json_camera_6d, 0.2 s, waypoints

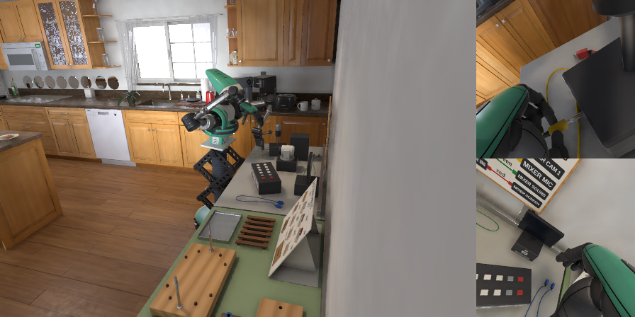R 83 -204 1741, 4 92 38, 93 11 -34, 96, tips 15 -12 123, 21 106 124, 4 106 125, -13 107 122, -28 104 102. L 203 -70 2405, 17 92 36, -13 39 -91, 2, tips 19 -34 106, 19 -57 108, 7 -45 62, -10 -43 55, -22 -42 51. Base. Camera 899, -3 -92 -38
{"right": {"position": [0.083, -0.204, 1.741], "rotation": [0.358, -0.369, 0.858, 0.933, 0.106, -0.344], "gripper": 0.096, "thumb": [0.015, -0.012, 0.123], "index": [0.021, 0.106, 0.124], "middle": [0.004, 0.106, 0.125], "ring": [-0.013, 0.107, 0.122], "little": [-0.028, 0.104, 0.102]}, "left": {"position": [0.203, -0.070, 2.405], "rotation": [0.977, -0.109, -0.183, -0.128, 0.386, -0.914], "gripper": 0.002, "thumb": [0.019, -0.034, 0.106], "index": [0.019, -0.057, 0.108], "middle": [0.007, -0.045, 0.062], "ring": [-0.010, -0.043, 0.055], "little": [-0.022, -0.042, 0.051]}, "base": [0.000, 0.000, 0.000]}

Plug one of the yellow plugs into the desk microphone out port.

{"right": {"position": [0.083, -0.204, 1.741], "rotation": [0.358, -0.369, 0.858, 0.933, 0.106, -0.344], "gripper": 0.096, "thumb": [0.015, -0.012, 0.123], "index": [0.021, 0.106, 0.124], "middle": [0.004, 0.106, 0.125], "ring": [-0.013, 0.107, 0.122], "little": [-0.028, 0.104, 0.102]}, "left": {"position": [0.208, -0.070, 2.404], "rotation": [0.977, -0.110, -0.183, -0.128, 0.385, -0.914], "gripper": 0.000, "thumb": [0.019, -0.039, 0.103], "index": [0.020, -0.051, 0.105], "middle": [0.007, -0.045, 0.062], "ring": [-0.010, -0.043, 0.056], "little": [-0.021, -0.041, 0.051]}, "base": [0.000, 0.000, 0.000]}
